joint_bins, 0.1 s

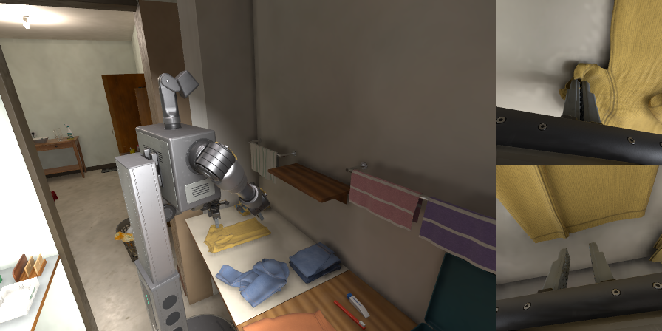R joints 40 -10 -67 54 -31 -73 -72, 545 64 81, 41 -10 -91, 24 97 0, 30. L joints -9 0 -3 100 17 -88 -38, 354 265 15, 4 0 -100, -41 -91 -1, 2. Torso joints 904. Base. Camera -330 -919 874, 60 73 -33, 76 -64 -5

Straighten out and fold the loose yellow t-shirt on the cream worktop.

128 128 128 128 128 128 128 69 128 128 127 128 128 128 128 1 128 128 128 128
